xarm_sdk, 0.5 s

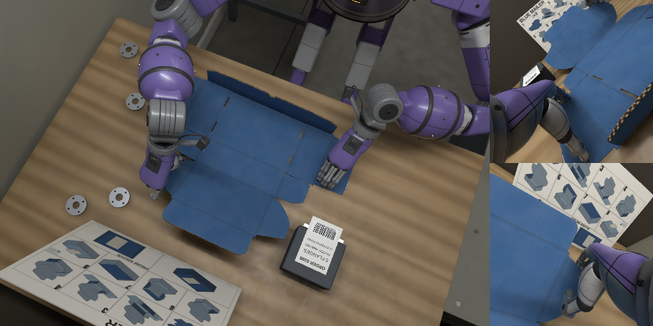R 648 -261 889, -16 3 -99, 97 -19 -16, 28, tips 16 18 107, 16 77 108, 6 44 74, -10 40 66. L 436 99 816, 2 2 -100, -96 27 -1, 96, tips 15 12 123, 21 -106 124, 4 -106 125, -12 -107 122. Base. Camera 798 1 1792, -27 -12 -96, -38 93 -1
right.set_servo_cartesian([647.9, -260.8, 888.6, -170.5, 0.1, 79.2])
right.set_gripper_position(246)
right.move_thumb(15.7, 17.8, 106.6)
right.move_index(16.1, 77.1, 107.8)
right.move_middle(6.3, 44.0, 74.3)
right.move_ring(-9.8, 40.2, 65.9)
left.set_servo_cartesian([435.6, 98.5, 816.1, -179.3, 1.3, -105.6])
left.set_gripper_position(850)
left.move_thumb(14.9, 12.3, 123.0)
left.move_index(20.9, -105.7, 124.2)
left.move_middle(3.6, -106.4, 125.3)
left.move_ring(-12.5, -107.1, 121.9)
base.move(0.0, 0.0, 0.0)

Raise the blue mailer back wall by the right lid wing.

right.set_servo_cartesian([615.0, -263.2, 922.0, -172.0, -0.2, 81.8])
right.move_thumb(15.7, 17.7, 106.6)
right.move_index(16.0, 76.3, 106.9)
right.move_ring(-9.8, 40.2, 66.0)
left.set_servo_cartesian([434.5, 99.9, 809.0, -181.4, 1.3, -105.6])
left.move_thumb(14.6, 12.2, 122.8)
left.move_index(20.9, -105.9, 124.1)
left.move_middle(3.8, -103.6, 126.5)
left.move_ring(-12.4, -107.0, 121.9)
